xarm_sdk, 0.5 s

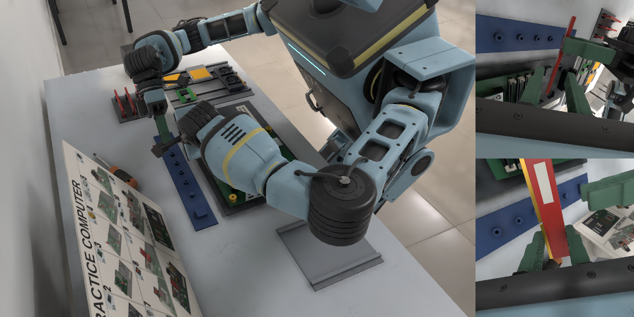R 522 -65 95, 0 68 -73, 4 73 68, 31. L 485 -12 125, 0 -71 -70, 1 -70 71, 31. Base. Camera 659 735 732, -29 -69 -66, -92 40 -2
right.set_servo_cartesian([522.5, -64.7, 95.1, 136.8, -1.6, 178.1])
right.set_gripper_position(241)
left.set_servo_cartesian([485.0, -12.1, 125.1, 134.7, 0.4, 0.1])
left.set_gripper_position(239)
base.move(0.0, 0.0, 0.0)

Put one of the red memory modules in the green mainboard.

right.set_servo_cartesian([524.0, -55.9, 95.3, 135.2, 0.1, 180.2])
right.set_gripper_position(205)
left.set_servo_cartesian([487.0, -22.7, 117.3, 134.7, 0.4, 0.2])
